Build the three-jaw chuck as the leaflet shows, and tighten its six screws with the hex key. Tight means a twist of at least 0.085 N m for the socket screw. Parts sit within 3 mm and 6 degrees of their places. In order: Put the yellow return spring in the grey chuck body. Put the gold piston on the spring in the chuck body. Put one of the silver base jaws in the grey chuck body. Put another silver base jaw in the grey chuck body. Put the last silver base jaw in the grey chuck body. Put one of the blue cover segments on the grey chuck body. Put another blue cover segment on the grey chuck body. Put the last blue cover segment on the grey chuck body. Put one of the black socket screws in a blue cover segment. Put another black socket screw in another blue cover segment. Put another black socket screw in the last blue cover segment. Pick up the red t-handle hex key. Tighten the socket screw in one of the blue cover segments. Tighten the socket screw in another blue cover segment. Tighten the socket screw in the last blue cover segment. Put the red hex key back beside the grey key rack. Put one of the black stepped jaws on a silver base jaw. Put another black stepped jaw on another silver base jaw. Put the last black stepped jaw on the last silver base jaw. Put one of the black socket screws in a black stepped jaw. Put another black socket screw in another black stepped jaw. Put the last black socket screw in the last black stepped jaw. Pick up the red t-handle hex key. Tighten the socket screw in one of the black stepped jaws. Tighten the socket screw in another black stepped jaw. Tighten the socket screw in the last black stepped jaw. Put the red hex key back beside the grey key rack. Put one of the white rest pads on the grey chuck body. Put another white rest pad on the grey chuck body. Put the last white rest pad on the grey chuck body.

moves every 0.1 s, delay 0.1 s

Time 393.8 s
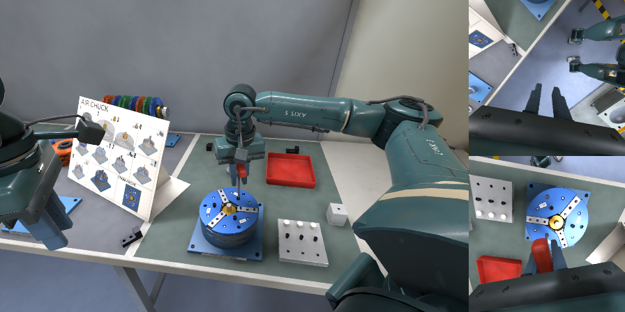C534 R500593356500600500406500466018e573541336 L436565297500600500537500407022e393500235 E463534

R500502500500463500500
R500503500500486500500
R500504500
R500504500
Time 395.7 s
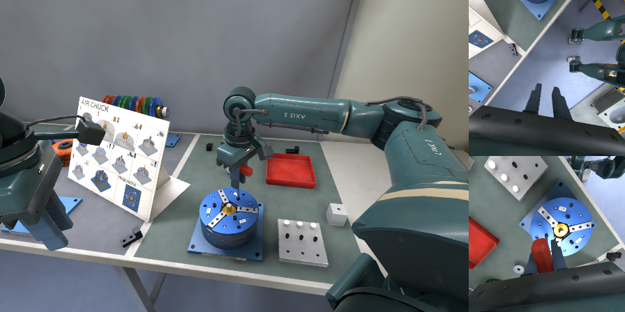C534 R500594356500600500435500424018e573541337 L436566297500600500537500407022e393500235 E463534

R500501500500555500500
R500501500500555500500e499498501
R500501500499556500500
R500501500499557500500
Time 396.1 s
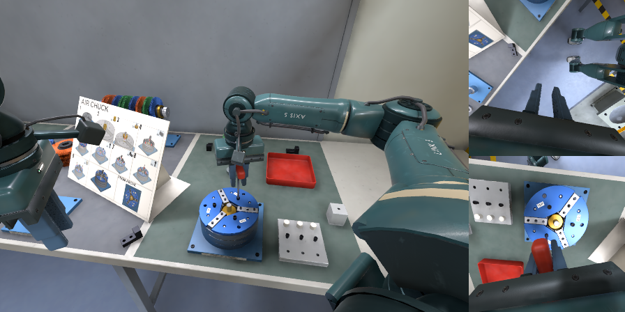C534 R500594356500600500400500492018e573541337 L436565297500600500537500407022e393500235 E463534

R500501500500556500500
R500501500500556499500
R500501500500556499500
R500501500500556500500e499497501
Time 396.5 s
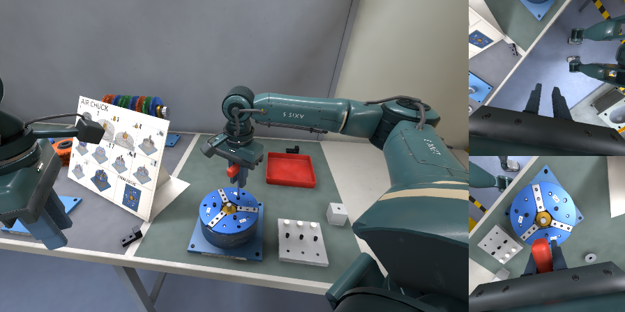C534 R500594356501600500426501567018e572541337 L436565297500600500537500407022e393500235 E463534

R500501500500556500500
R500501500500555500500
R500501500499555500500
R500501500499556500500
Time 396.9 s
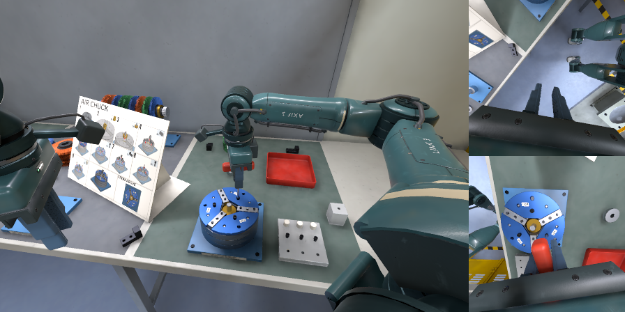C534 R500594356502600500507500600018e572541337 L436565297500600500537500407022e393500235 E463534

R500501500500557500500
R500501500500556499500
R500501500500556499500e501499500
R500501500500556500500
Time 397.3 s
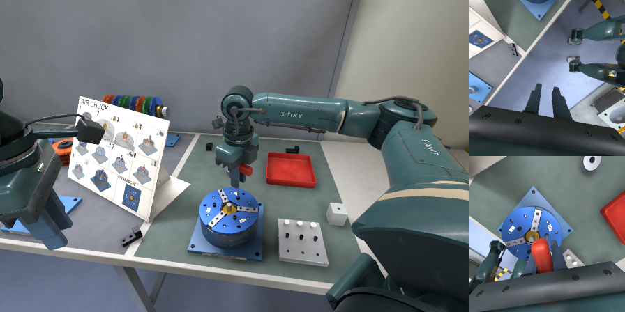C534 R500594356502600498578499563018e571541337 L436565297500600500537500407022e393500235 E463534

R501501500500556500500
R500501499500556500500
R500501499500556499500
R500501499500555499500e501498500
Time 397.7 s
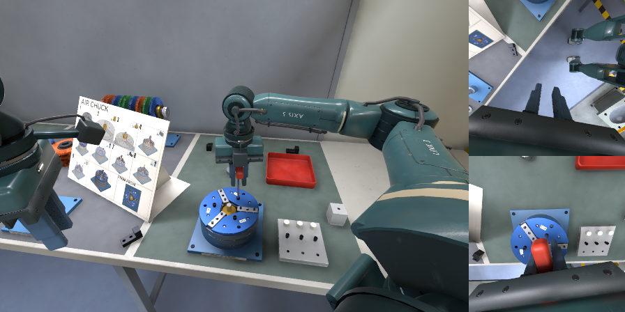C534 R500594356501600498600499497018e572542337 L436565297500600500537500407022e393500235 E463534

R500501499499556500500
R500501499499556500500
R500501499499556500500
R500501499500553500500
